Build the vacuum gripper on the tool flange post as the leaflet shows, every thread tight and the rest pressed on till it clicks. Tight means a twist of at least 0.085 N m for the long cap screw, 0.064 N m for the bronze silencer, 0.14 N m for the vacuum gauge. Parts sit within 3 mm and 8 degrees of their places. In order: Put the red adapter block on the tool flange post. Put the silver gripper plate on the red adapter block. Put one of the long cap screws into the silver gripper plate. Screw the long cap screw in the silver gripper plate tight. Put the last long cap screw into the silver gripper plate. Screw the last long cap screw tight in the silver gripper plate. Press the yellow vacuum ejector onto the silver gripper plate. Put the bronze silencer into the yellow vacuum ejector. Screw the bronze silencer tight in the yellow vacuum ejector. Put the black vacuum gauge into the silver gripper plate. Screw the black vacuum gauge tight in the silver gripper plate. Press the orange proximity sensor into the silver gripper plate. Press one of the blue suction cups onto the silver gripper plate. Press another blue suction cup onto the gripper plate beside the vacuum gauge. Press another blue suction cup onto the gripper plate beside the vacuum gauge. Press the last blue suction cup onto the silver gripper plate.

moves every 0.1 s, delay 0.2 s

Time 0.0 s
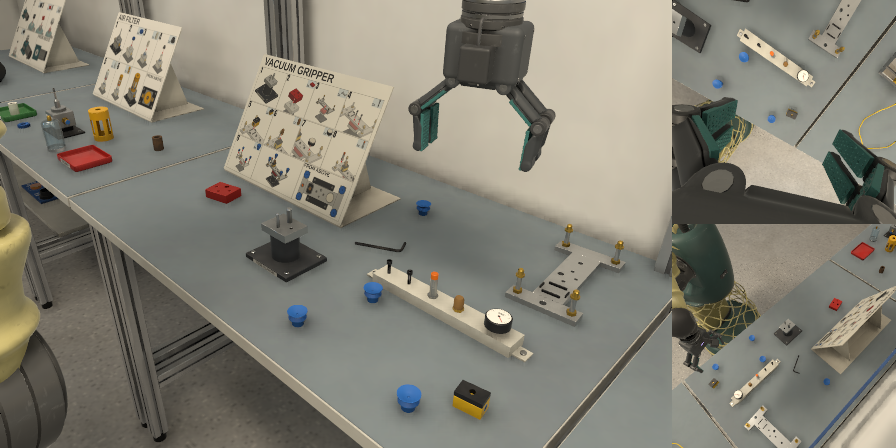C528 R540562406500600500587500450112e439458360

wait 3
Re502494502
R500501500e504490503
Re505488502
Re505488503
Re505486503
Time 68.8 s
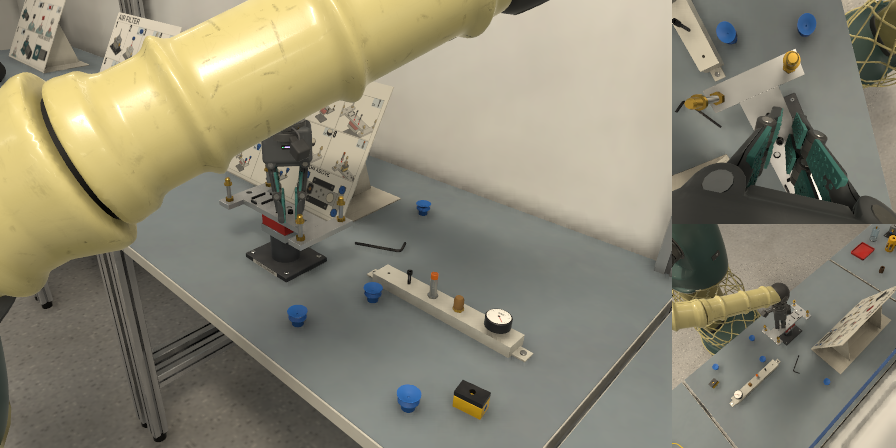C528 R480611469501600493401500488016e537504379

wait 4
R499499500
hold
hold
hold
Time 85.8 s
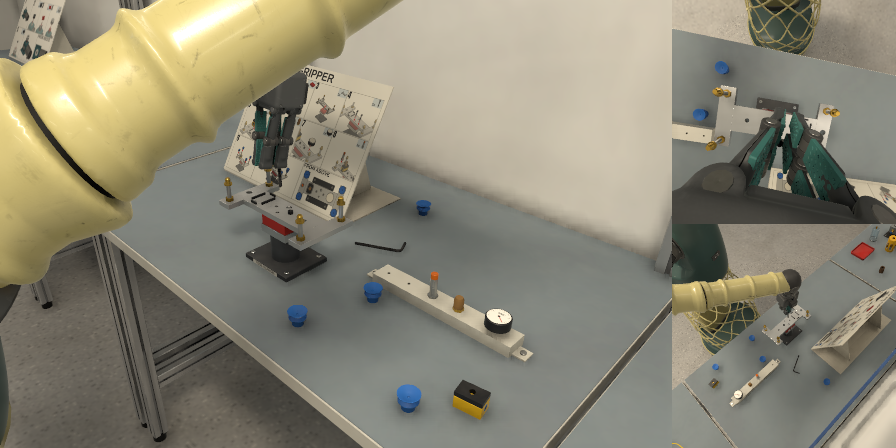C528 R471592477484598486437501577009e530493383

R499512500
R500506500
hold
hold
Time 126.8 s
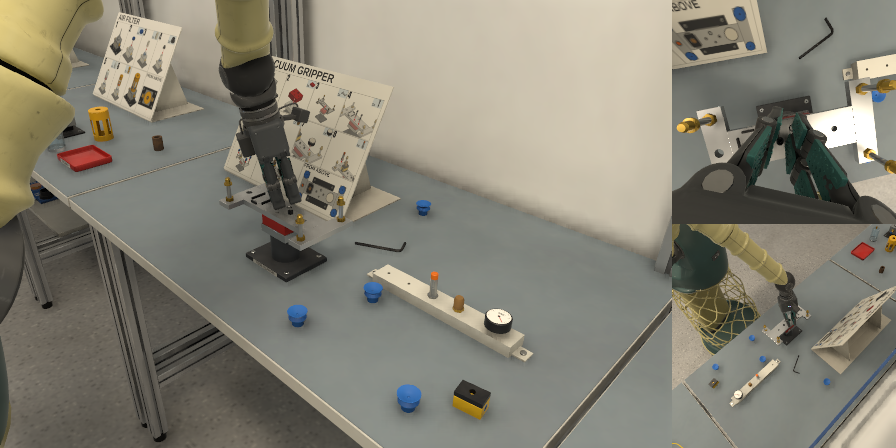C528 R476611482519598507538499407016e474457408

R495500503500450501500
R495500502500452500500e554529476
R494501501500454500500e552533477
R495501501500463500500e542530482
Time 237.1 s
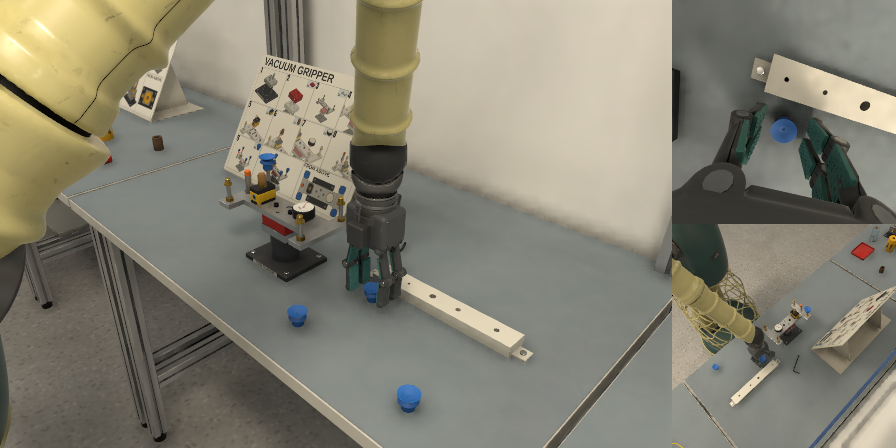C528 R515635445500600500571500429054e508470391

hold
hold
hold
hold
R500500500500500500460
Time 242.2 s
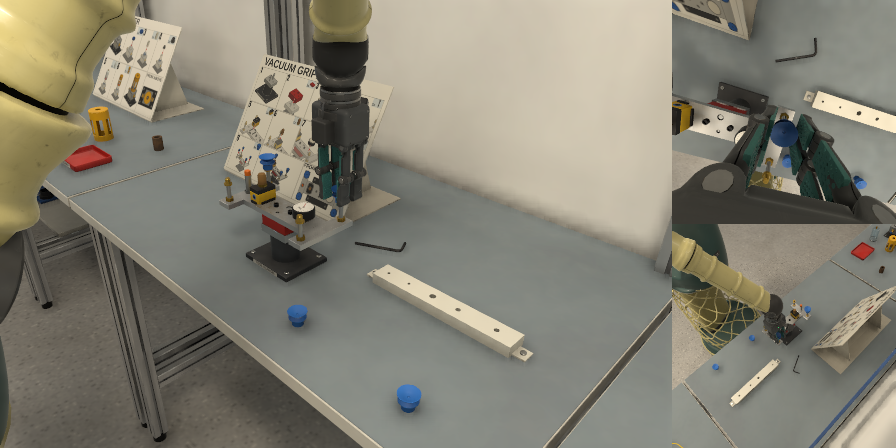C528 R502601467500600500570500429028e496455385

hold
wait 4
R499501500500500500526
hold
hold
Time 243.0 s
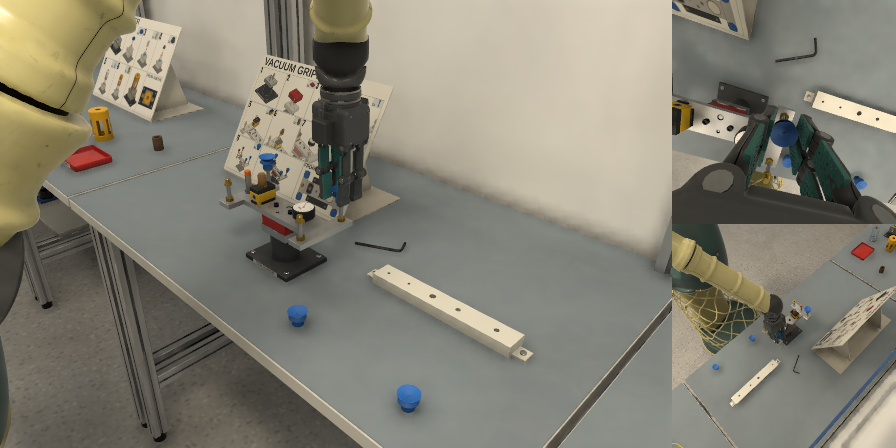C528 R502601467500600500570500429028e496455385

hold
hold
hold
R499497500
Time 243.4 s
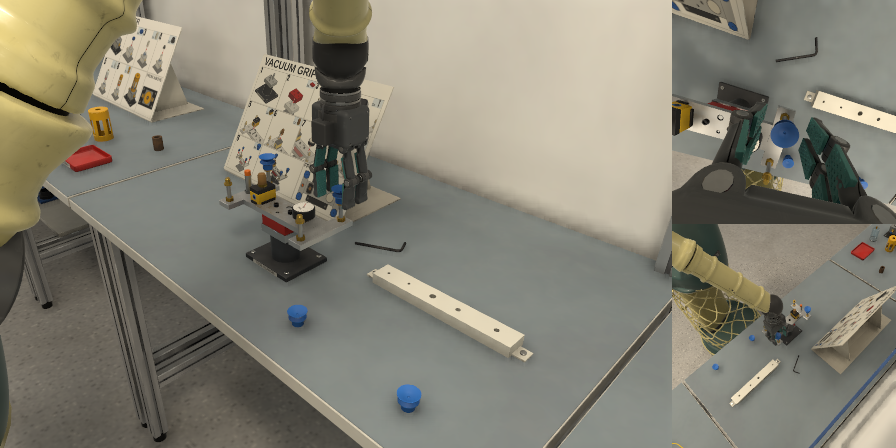C528 R501602467500600500570500429054e496456386

R499493500
R499486498
R501479495e500492484
R504480484e503490475
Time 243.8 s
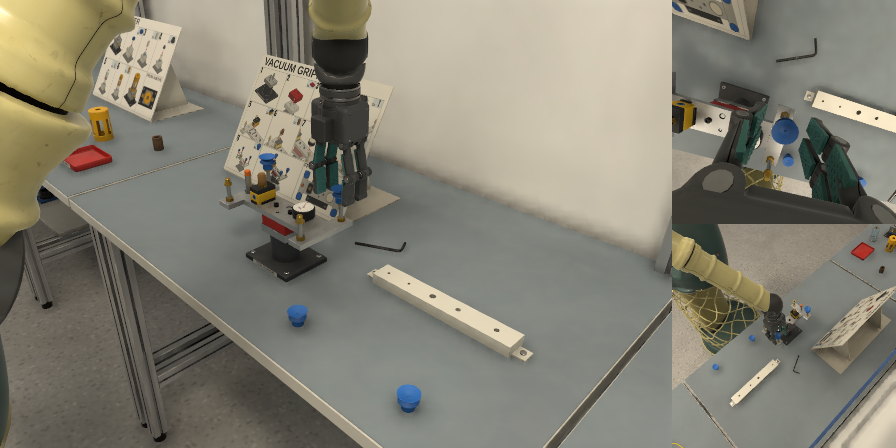C528 R501600467500600500570500429054e496455385

R509486467e505489467
R513495453e506489461
R515502445e507491459
R515509441e508493460
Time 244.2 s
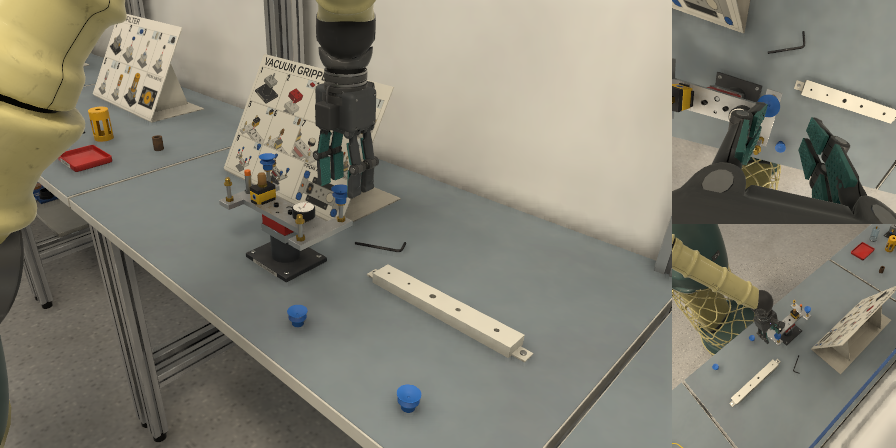C528 R504592456500600501570501429054e497450374

R514513440e507495463
R514517440e507498466
R515519441e507500469
R516520442e506501472
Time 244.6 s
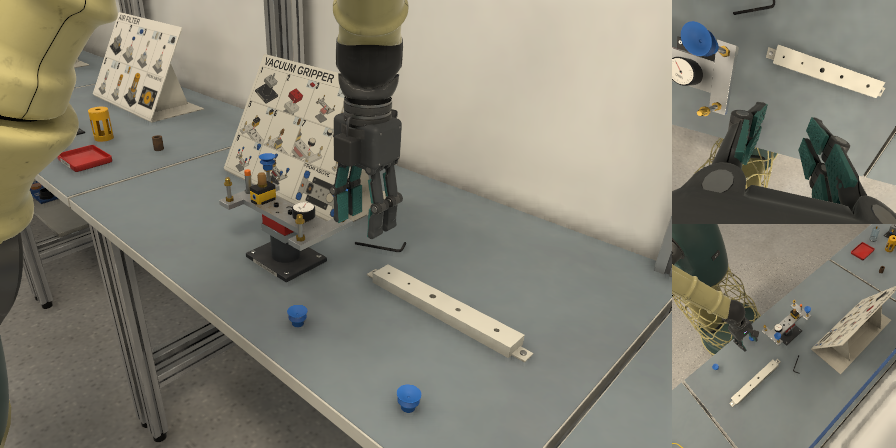C528 R511597430500600501570501429054e500447355

R515521444e505501476
R513523447e506503482
R512525451e506504489
R511527458e507506498
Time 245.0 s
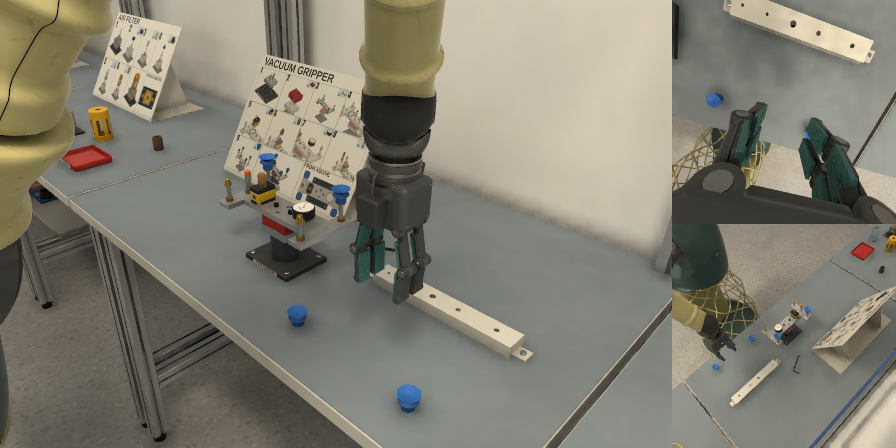C528 R518606405499600501570501429054e504448341

R509528466e509508508
R507527477e510509518
R504525488e509509526
R502520495e506508526
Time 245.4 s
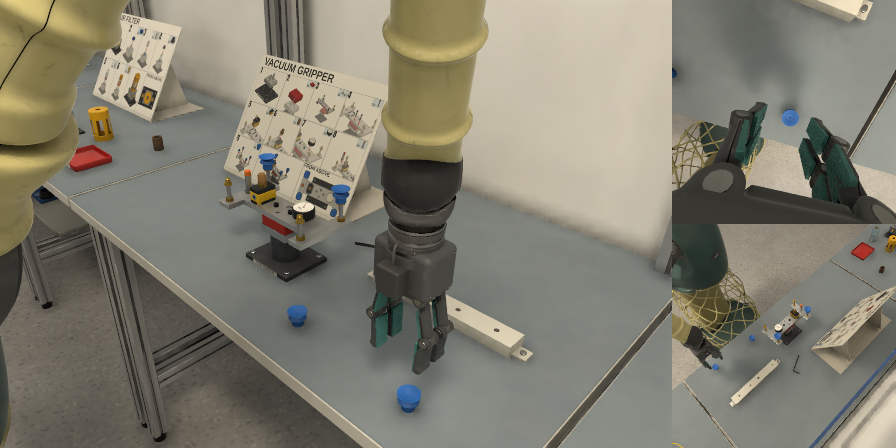C528 R522618388499600501570501429054e508451338

R500513498e503506519
R500506500e501503511
R499501500e499500506
Re499499503
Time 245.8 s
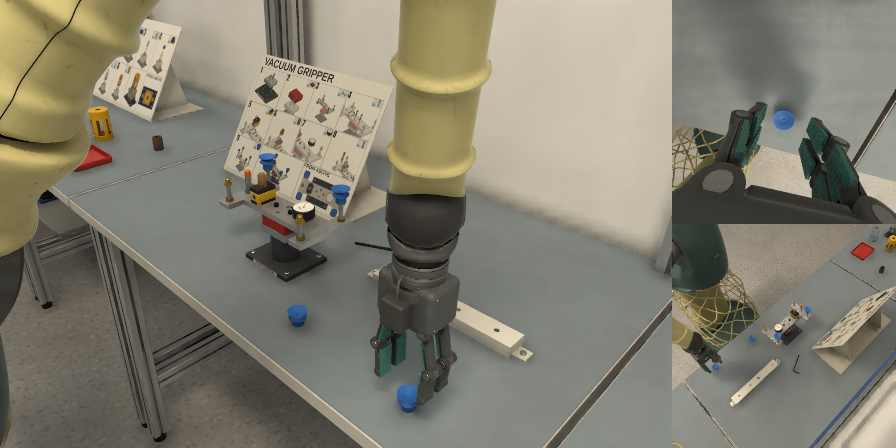C528 R523626385500600500570500429054e511455347

hold
hold
R500500500
hold
hold
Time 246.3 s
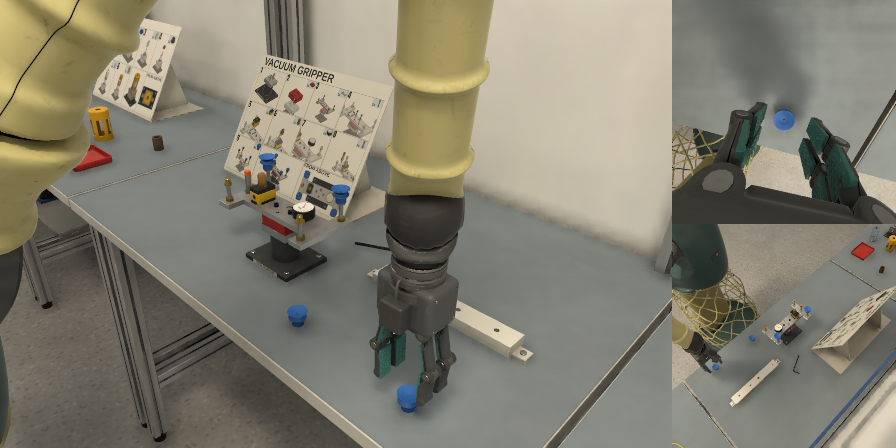C528 R523626385500600500570500429054e511455349

R500503501
R500508501500499500500
R499513501
R499516501e504510524
R499516501e504510524
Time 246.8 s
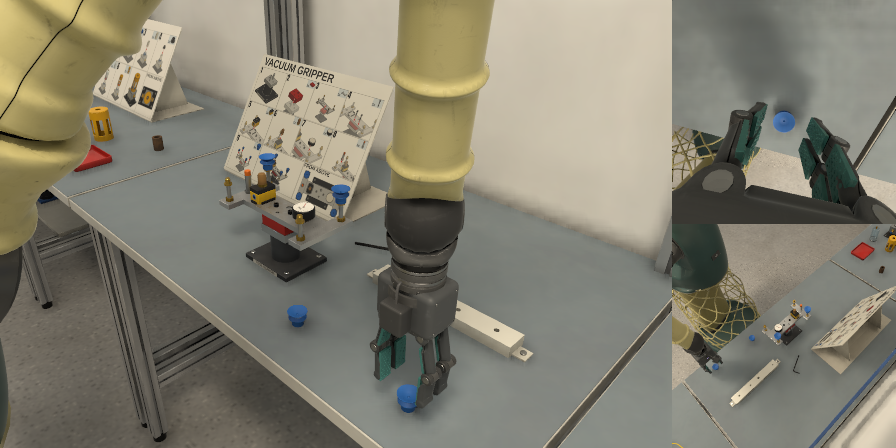C528 R523628386500600500571500429054e512456351

R500513500e502509521
R500508500e501506514
R499504500e501503508
R499502500e500501505
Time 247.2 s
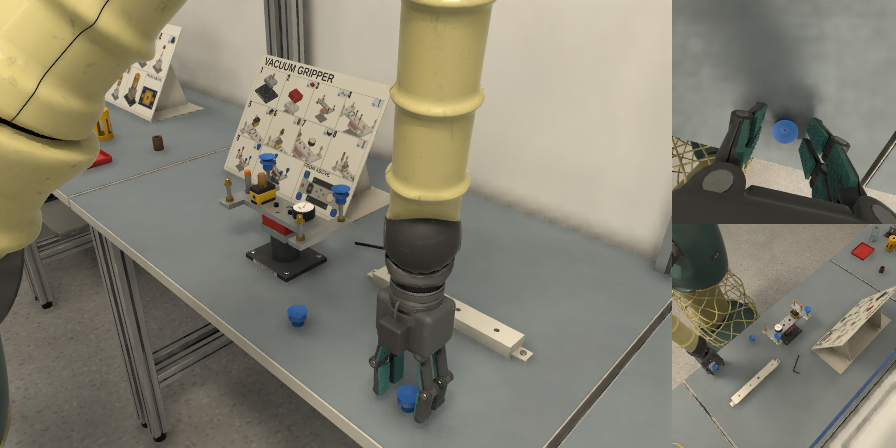C528 R523635386500600500571500429054e514460361

Re500501502
R500500500
hold
hold
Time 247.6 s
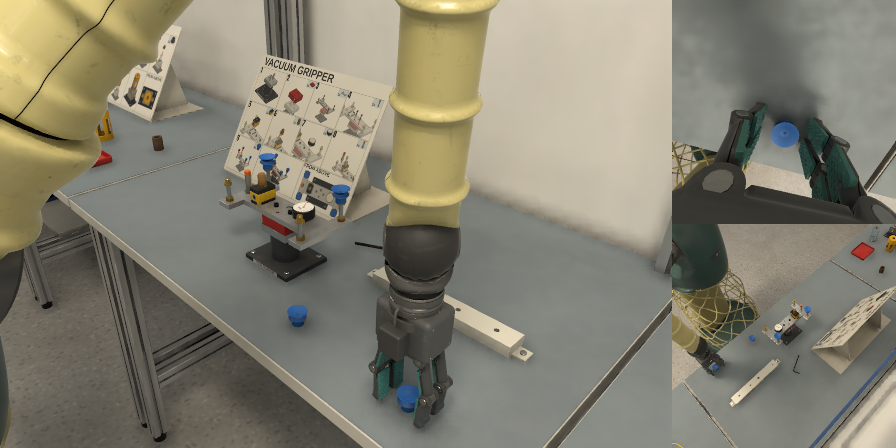C528 R523637386500600500571500429054e514461363

R499500500500500500460
R499500500500500500460
R500499500500500500460
R500499500500500500472
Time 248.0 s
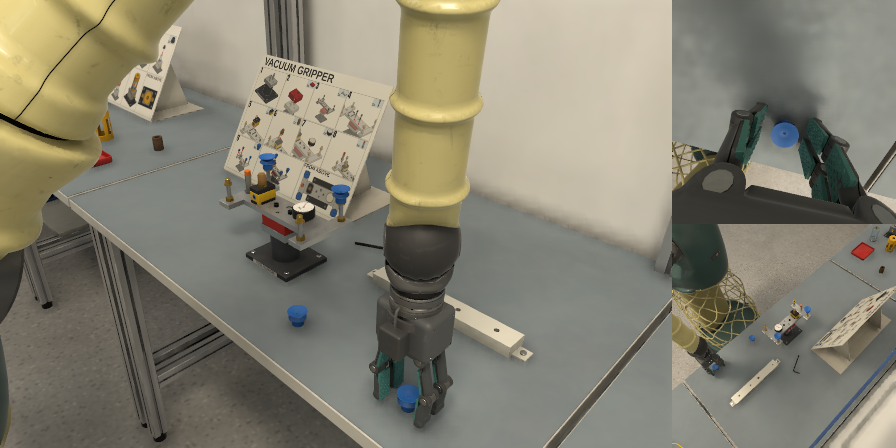C528 R523637386500600500571500429048e514461363

hold
hold
R499498500
R499494500
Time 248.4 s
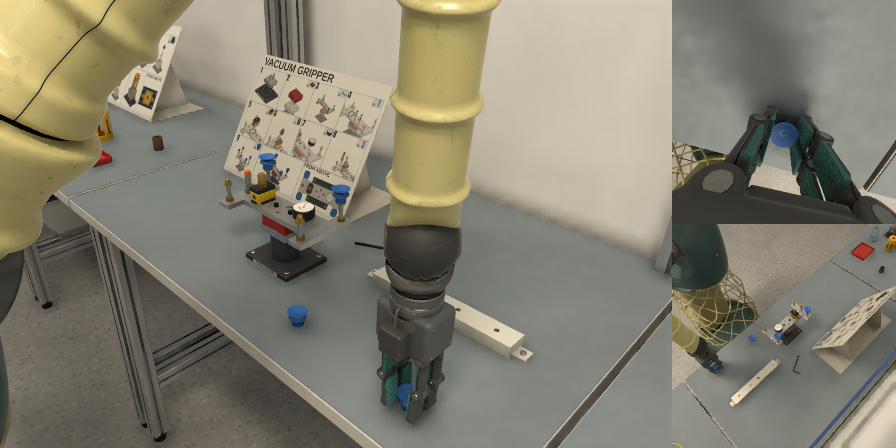C528 R523636386500600500571500429028e514461363

R501487503
R504480506e499491468
R503473512e497489463
R499467520e492487467
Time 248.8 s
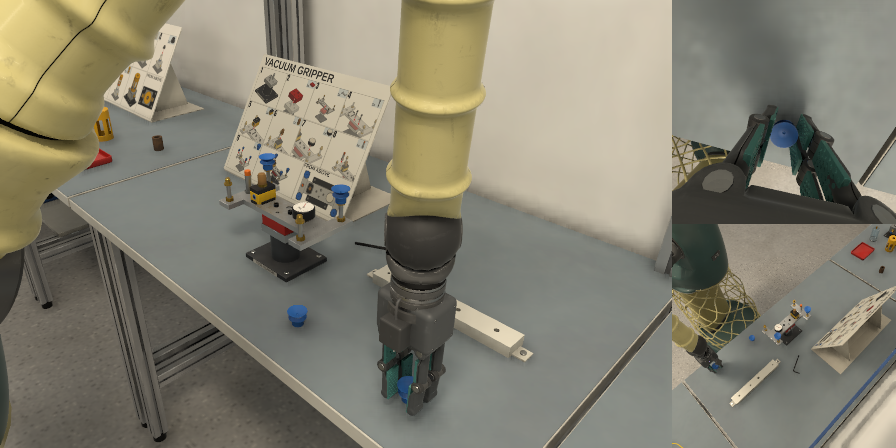C528 R523632387500600500571500429028e513459359

R493463530e488485478
R485463538e485486491
R479466542e484487502
R476470544500500500500e485489508
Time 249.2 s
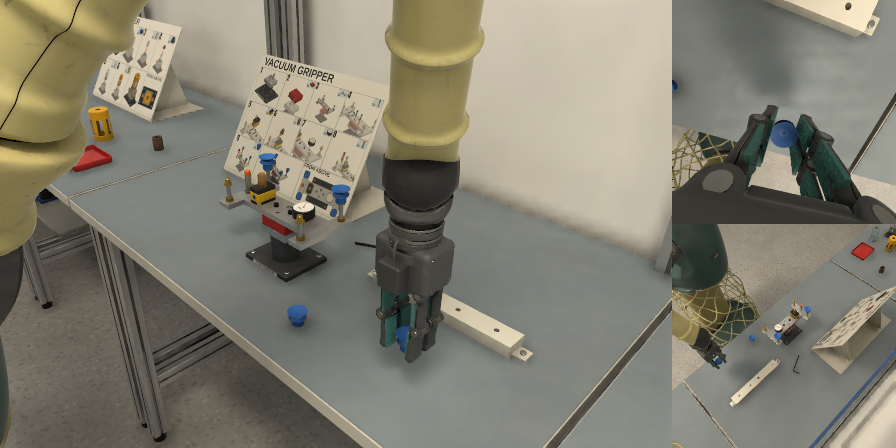C528 R522617397500600500571500429028e510453345

R473473545e486491514
R470476547e486493519
R467479548e485494523
R466482548e485496526
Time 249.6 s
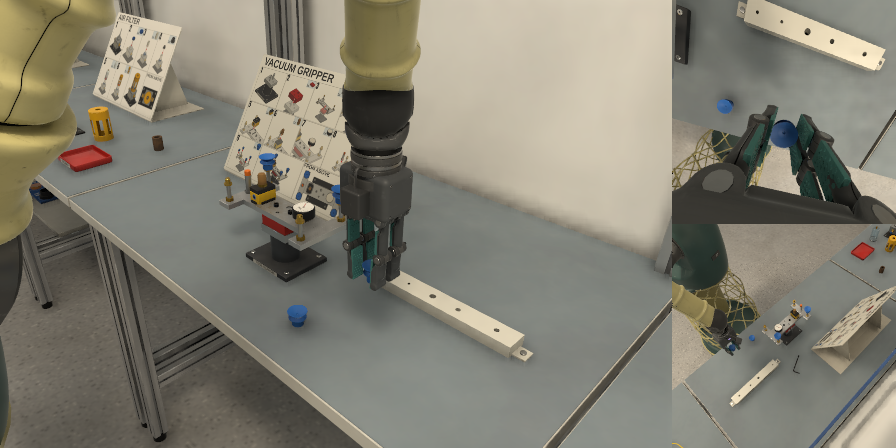C528 R511604417501600500571499429028e502447350

R467484545e486497526
R468486541e486497524
R470489537e487499524
R475493532e489501522
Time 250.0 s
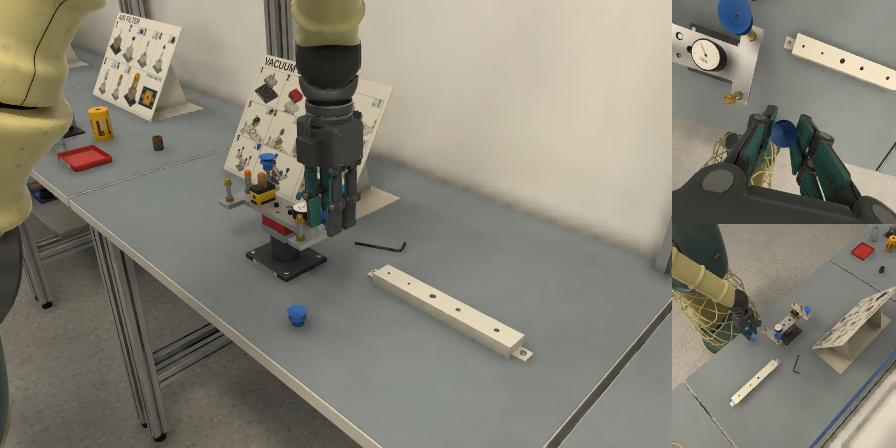C528 R496596437501600499571499429028e494444362

R481500525e493503520
R487507517e497505519
R493510509
R498509503
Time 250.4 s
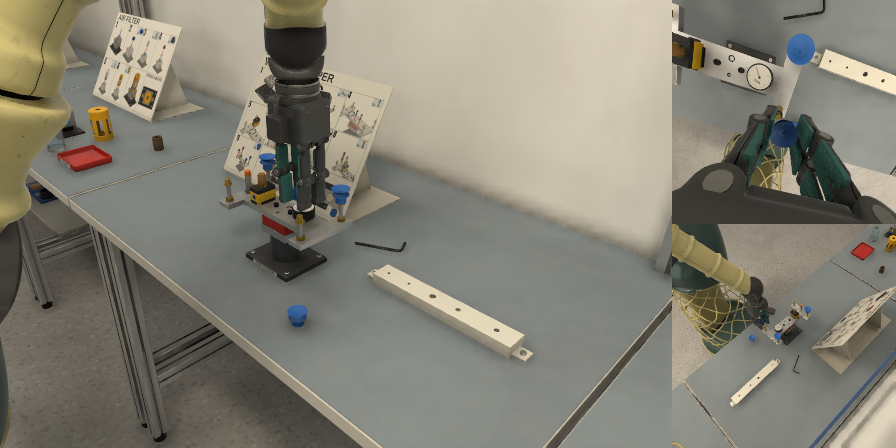C528 R486594450500600500571499429028e488444372

R500505500
R500502499500501500500
hold
hold
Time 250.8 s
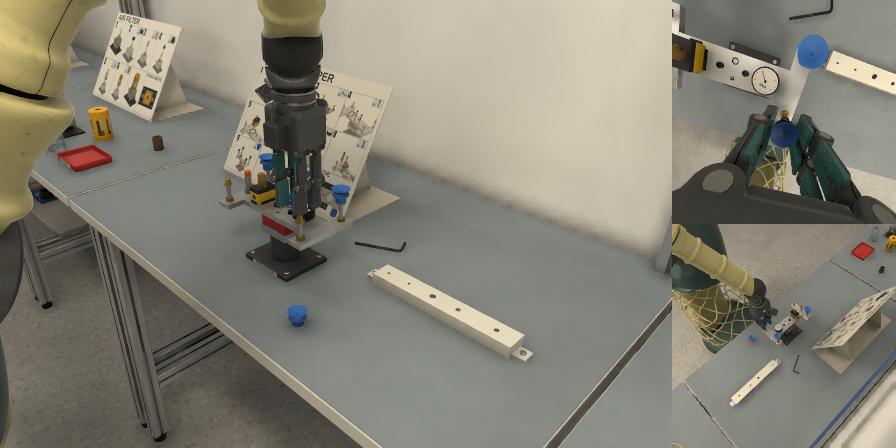C528 R485597451500600500571500429028e488445377

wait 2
R500501500
R500502499
R499504499
R499504500
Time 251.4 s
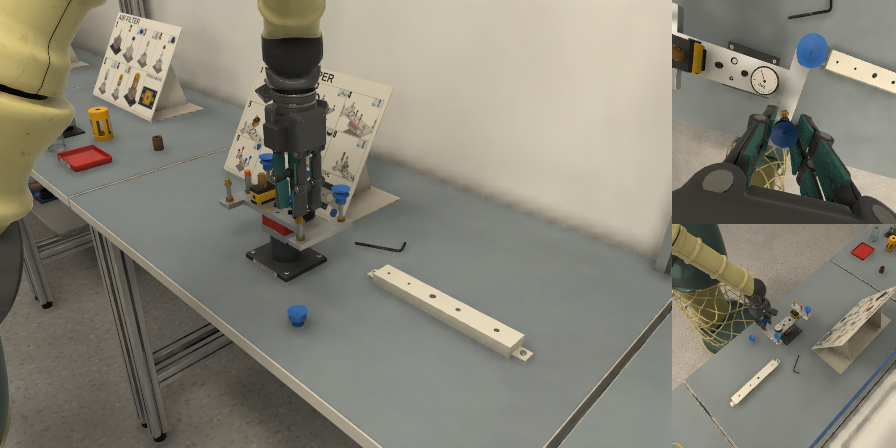C528 R485598451500600500570500429028e488446377

R499504500
R500504499
R500503499
hold
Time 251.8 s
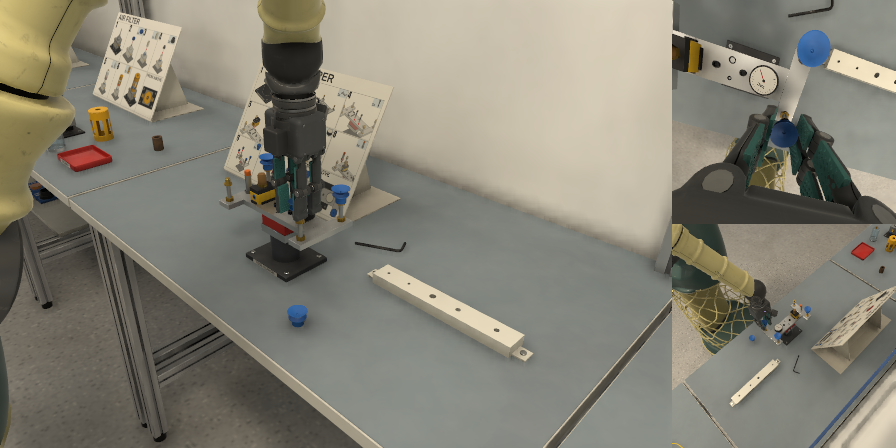C528 R485600451500600500570500429028e488446378

hold
hold
hold
R500502500
R500504500
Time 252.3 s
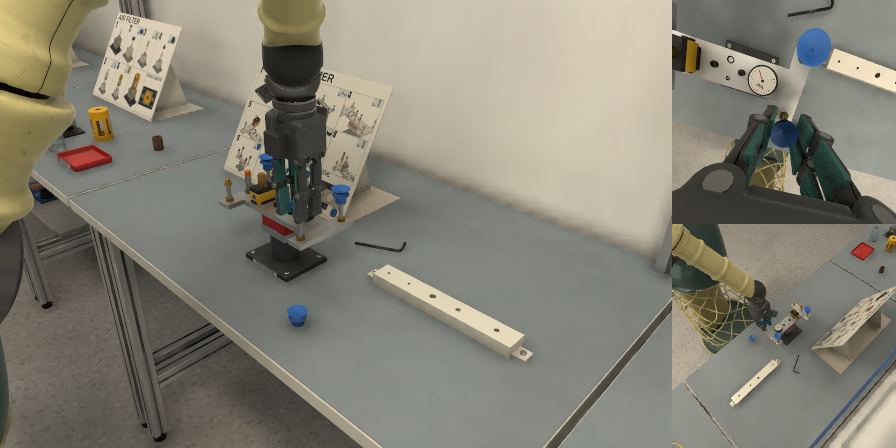C528 R485600451500600500570500429028e487446379

R500505500
R500503500
hold
R500500500
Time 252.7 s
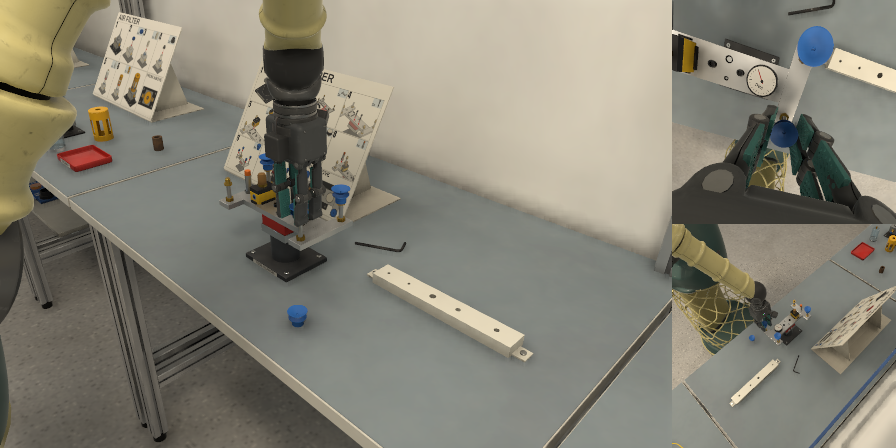C528 R485602451500600500570500429028e488447380

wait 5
R500500500500500500526
hold
hold
hold
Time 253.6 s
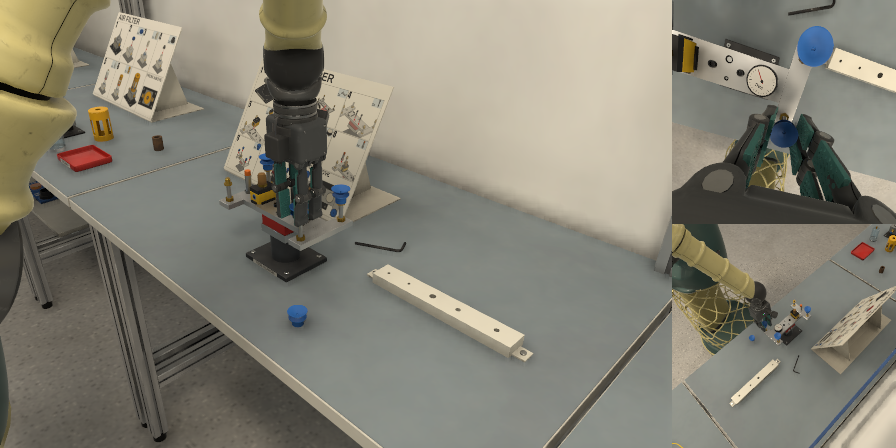C528 R485602451500600500570500429028e488447380

hold
hold
R500497500
R500494500
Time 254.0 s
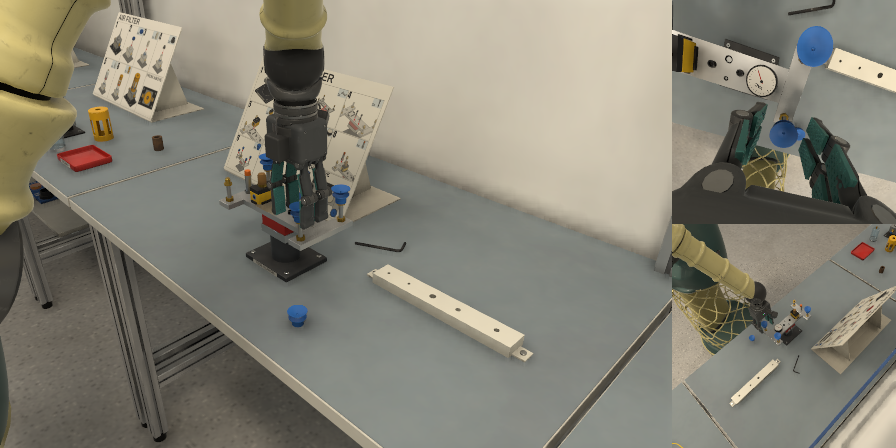C528 R485602451500600500570500429054e488447380

R497489500500499500500
R493483499
R489486492500496500500e497492485
R485495480500491500500e499493484
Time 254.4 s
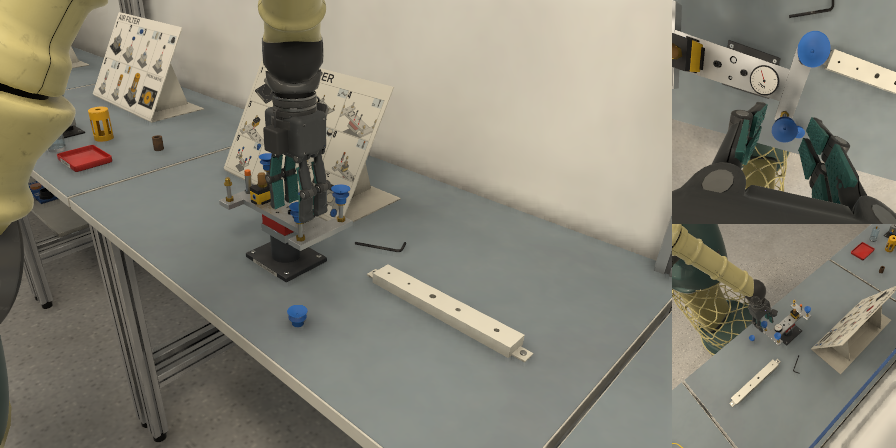C528 R485598451500600500571500429054e488446378

R490511469500486500500e504498488
R501527465500481500500e513506495
R508537468499480500500e518513505
R509540475499481500500e516516514
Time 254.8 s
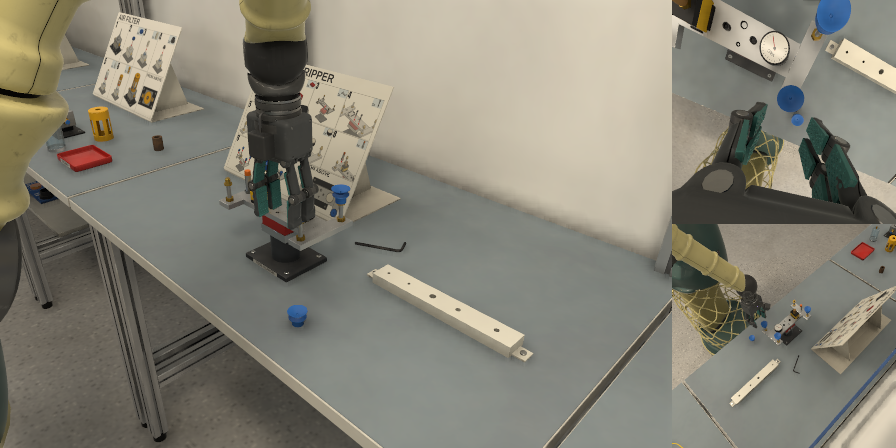C528 R480599441500600501582500442054e487443371

R507537482500484500500e511516521
R504532489500487499500e506514525
R502527494500491499500e500513527
R500523498500495500500e496511526
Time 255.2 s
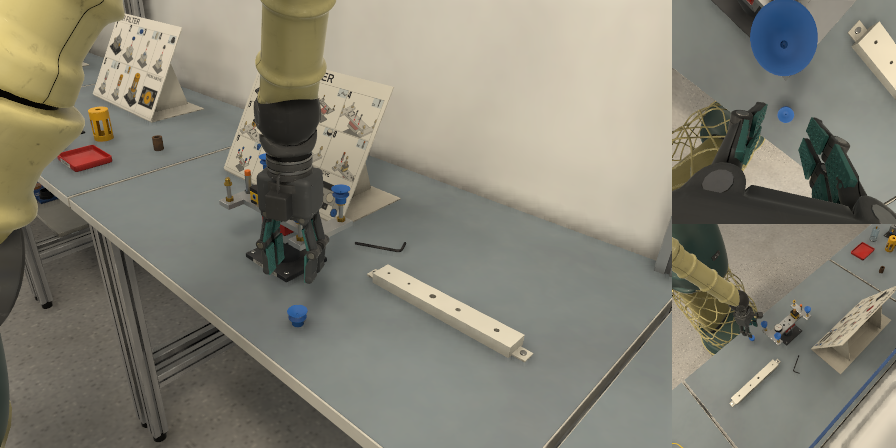C528 R484616431500600500594500466054e494450377

R500517499500497500500e496508520
R500510500
R500505500
R500502501
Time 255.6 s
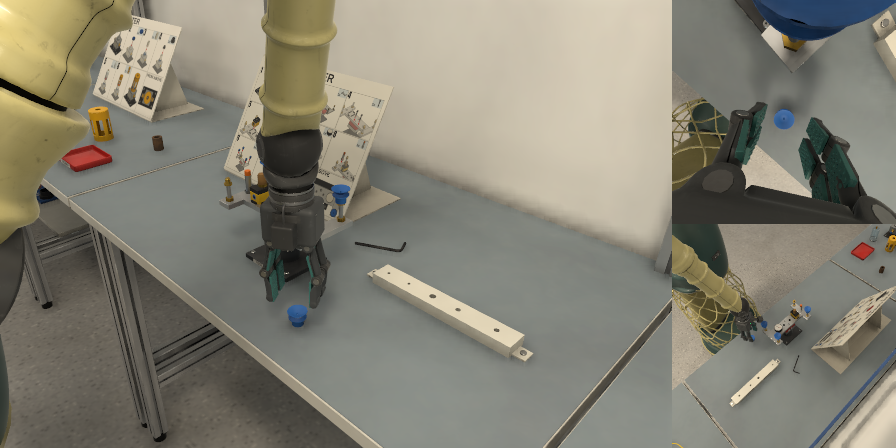C528 R484625429500600500597500474054e494455387

hold
hold
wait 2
R499503500
R499508500
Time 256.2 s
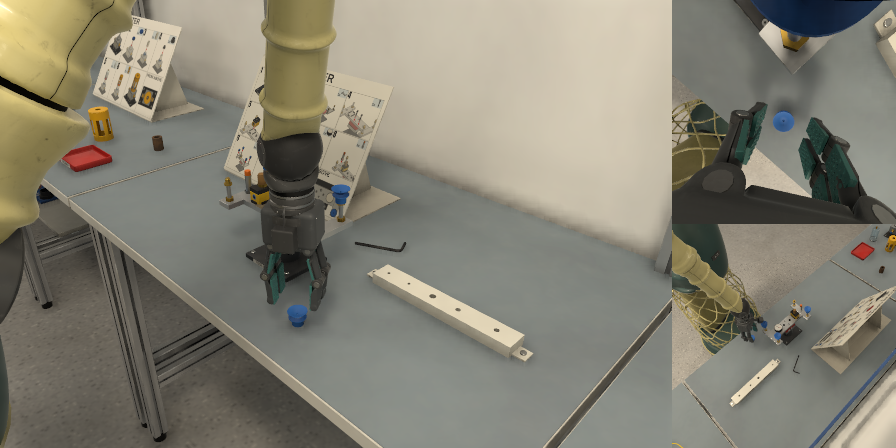C528 R484626430500600500597500474054e494456389

R500513500
R500516500
R500516499
R500513499
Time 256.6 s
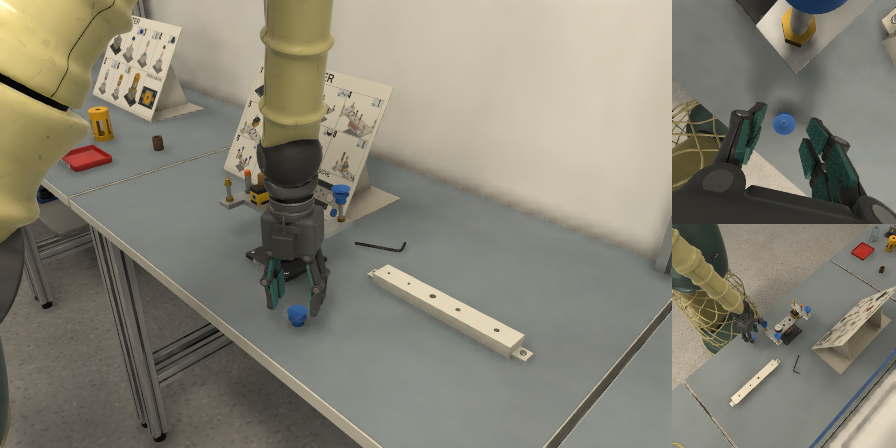C528 R484630430500600500597500474054e492458394

R500508500
R500505500
hold
R500501500
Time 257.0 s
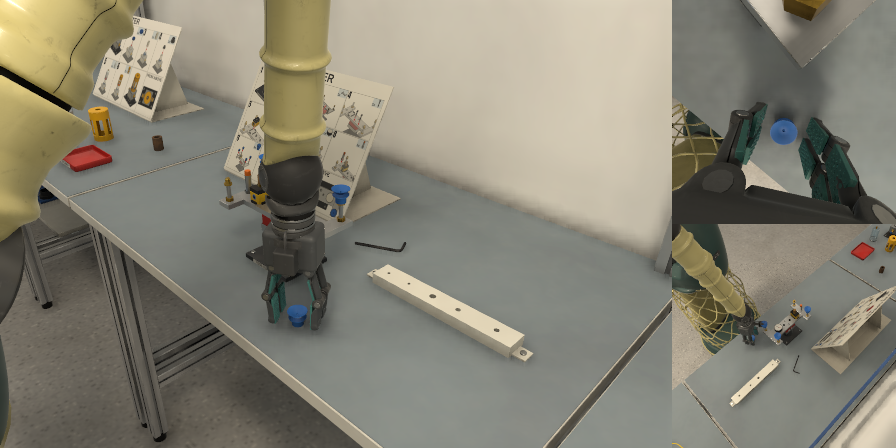C528 R484636429500600500597500474054e489461402

hold
hold
hold
R499500500500501500460
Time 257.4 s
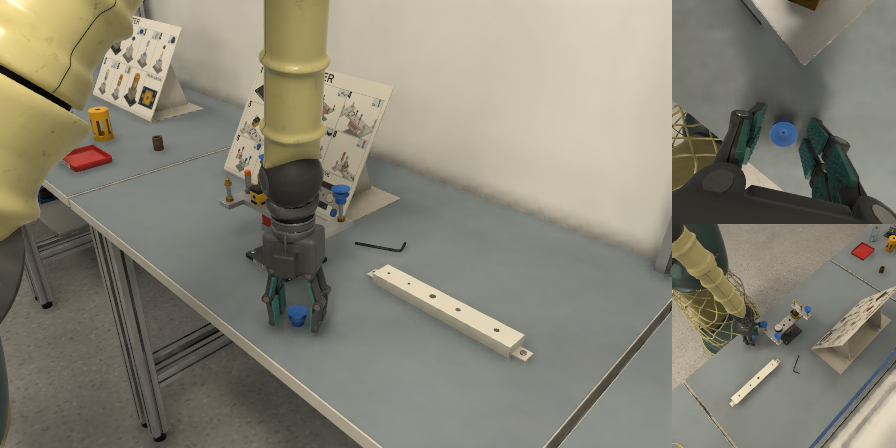C528 R484636429500600500597500474054e489462403

R499500500500501500460
R500499500500500500460
hold
R500500500
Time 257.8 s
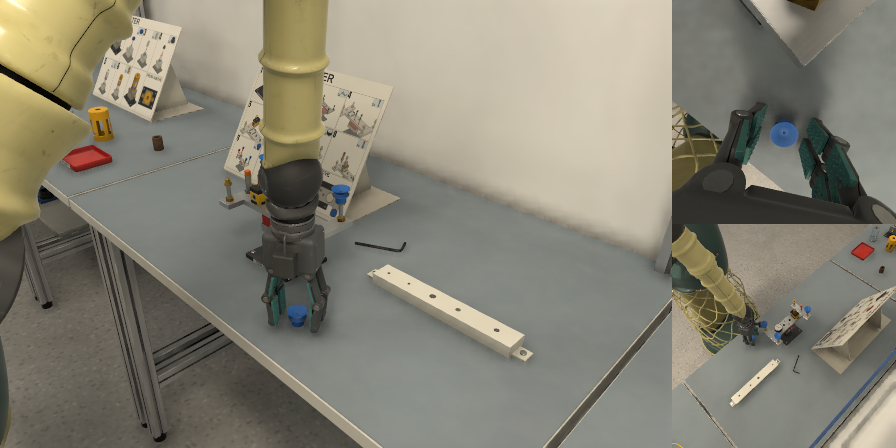C528 R484637429500600500596500473054e488462403

hold
R499500501500500500460
R500500500500500500471
hold
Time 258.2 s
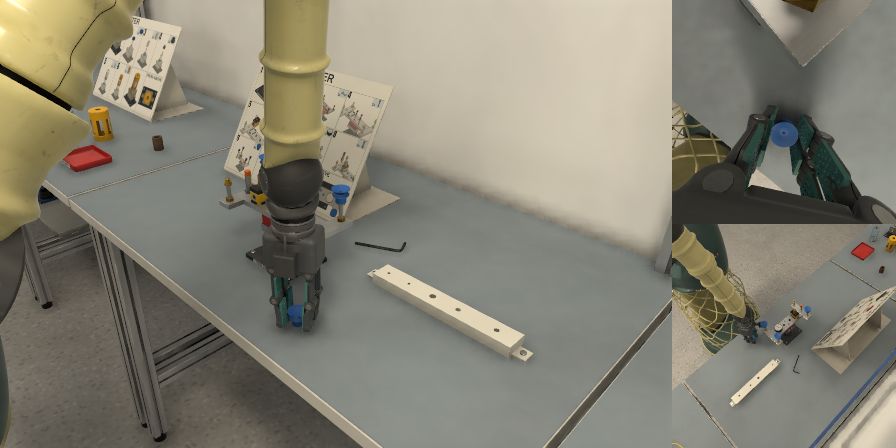C528 R484636430500600500596500473028e489462403

hold
R499497500
R499494500
R496488500
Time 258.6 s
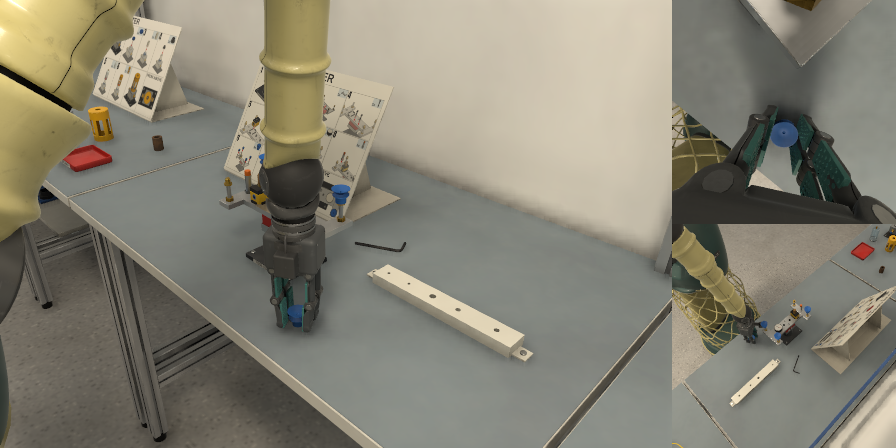C528 R484636429500600500596500473028e489462403

R492482499500501500500
R486475501500503500500e498483477
R480468507500505500500e497480473
R477464515500507500500e495481473
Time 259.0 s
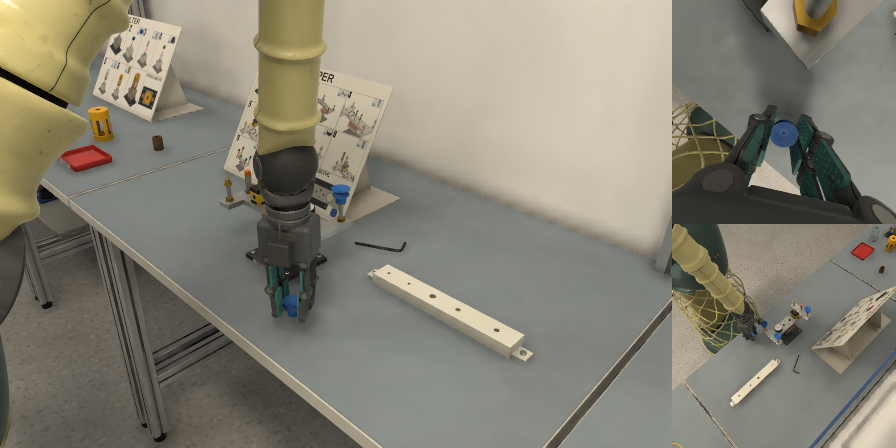C528 R482630429500600500596500472028e489458398

R473462523499509500500e494483477
R471463530499510501500
R471467537500511501500
R472471541500512501500
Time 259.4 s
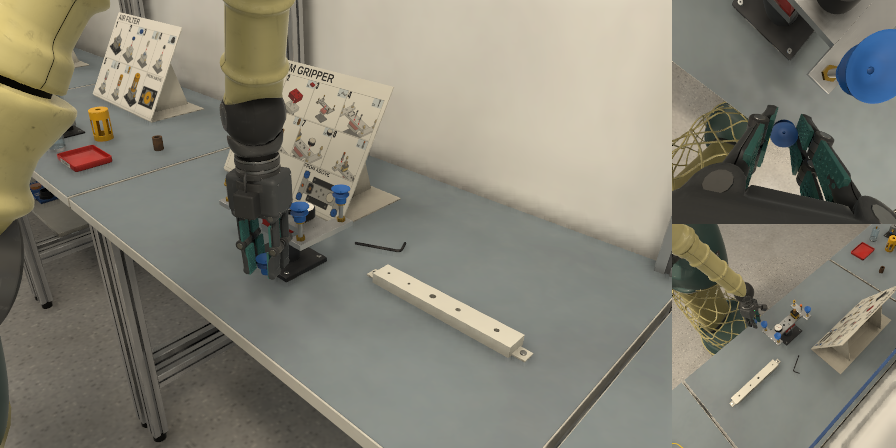C528 R471614437501600500592499461028e485449387

R472474544500513501500
R474477547501512500500e483499514
R476480548501511500500e484502518
R478484547500511501500
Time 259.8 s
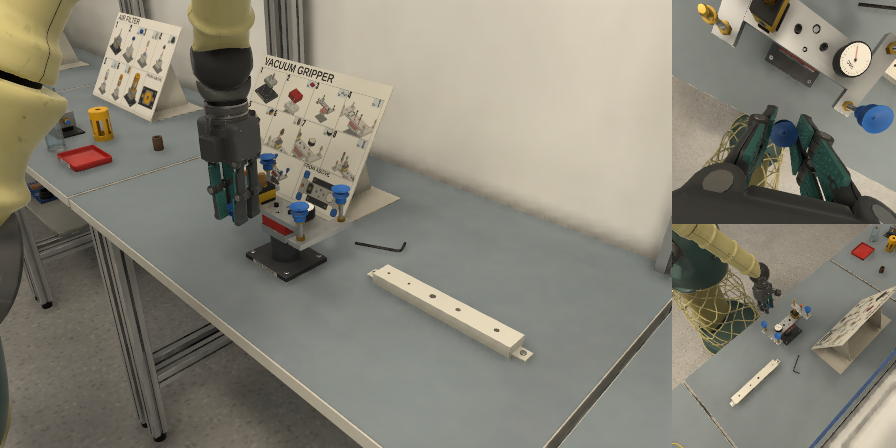C528 R459601455500600500583499444028e477445388

R481488545500509501500
R487492542501507500500
R494495537501505500500
R500501528501503500500
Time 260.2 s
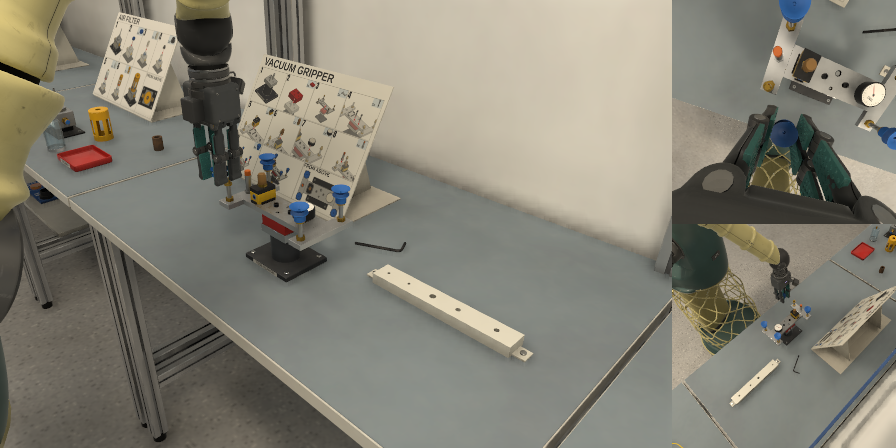C528 R450594476500600499574499433028e469447397

R506507518501502500500e504510512
R506510509
R503508503
R501504500
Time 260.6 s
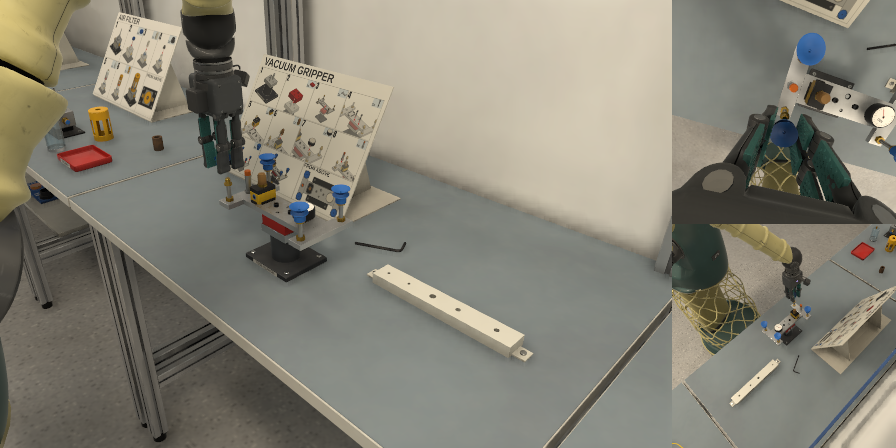C528 R450596487500600499571500429028e468451405

hold
R499501500
hold
R500500500
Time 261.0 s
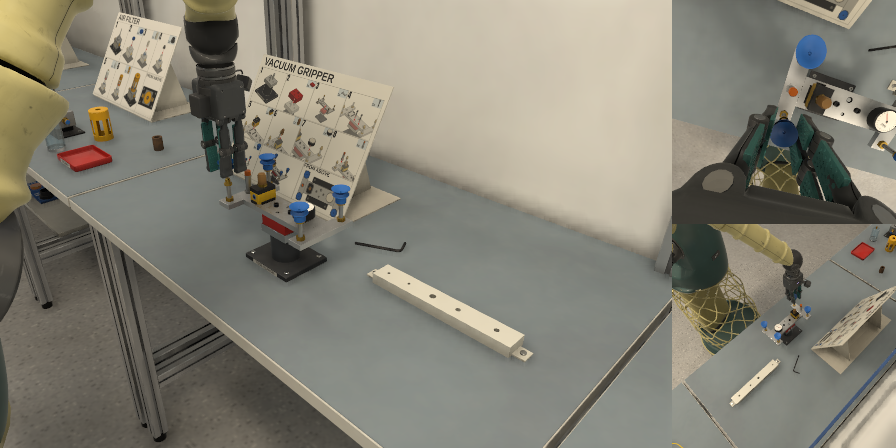C528 R451597487500600500571500429028e468452406

hold
hold
hold
hold
R499501500
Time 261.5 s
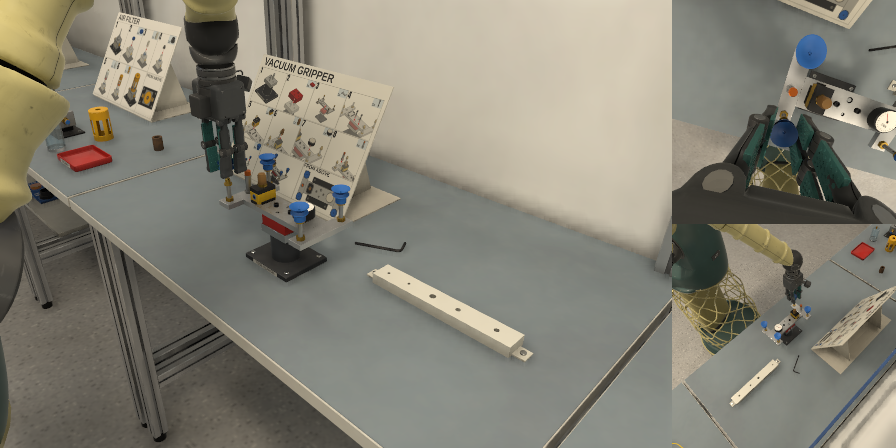C528 R451598487500600500571500429028e468452407

R499503499
R499505499
R499505500
R499505500
R500503500
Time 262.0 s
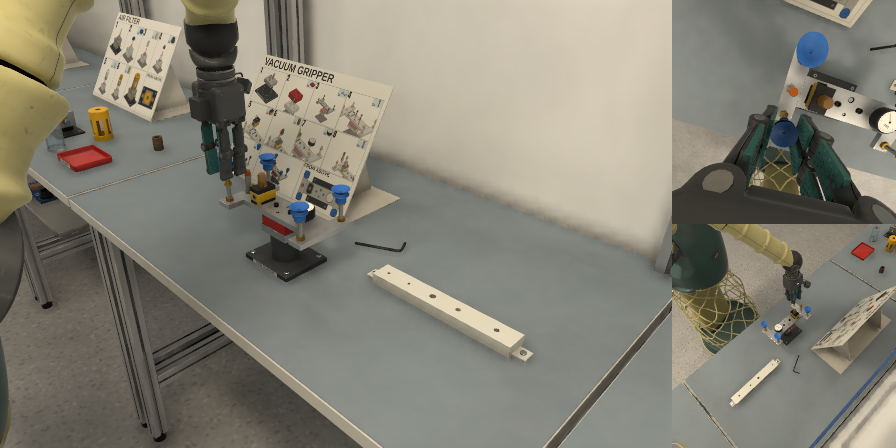C528 R450599487500600500571500429028e468453407

hold
R499500500
hold
hold
hold
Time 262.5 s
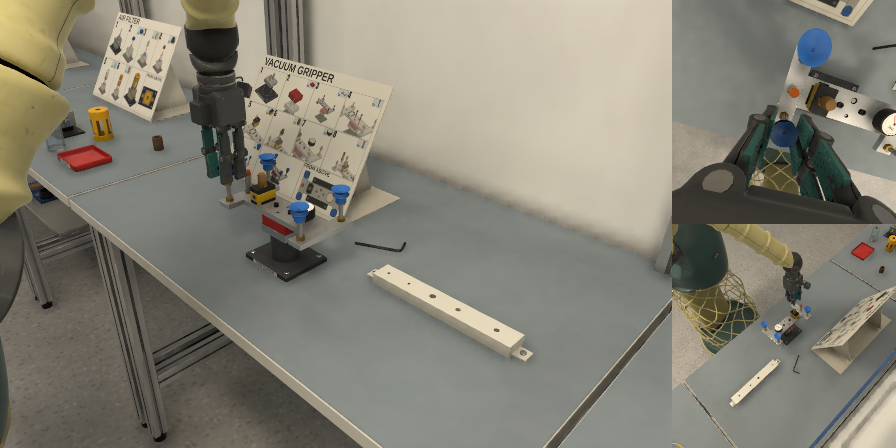C528 R450600487500600500571500429028e468453408

R500502500
R500504500
R500505500
R499503500
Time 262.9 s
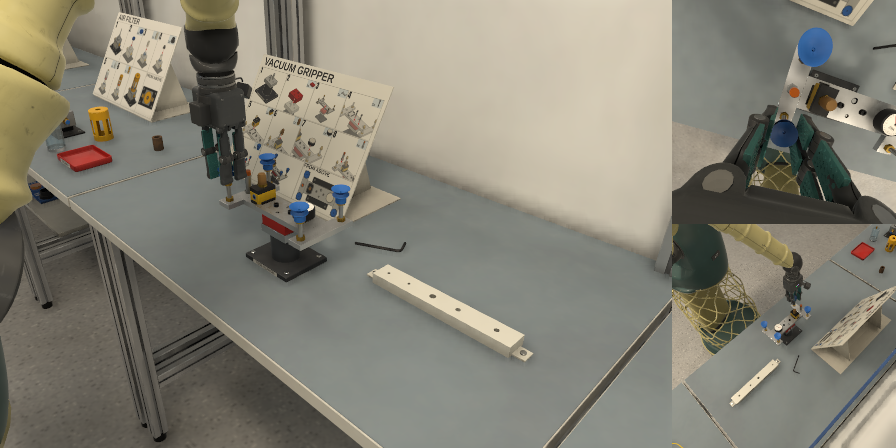C528 R450601487500600500571500429028e467454409

R499502500
R499501500
hold
hold
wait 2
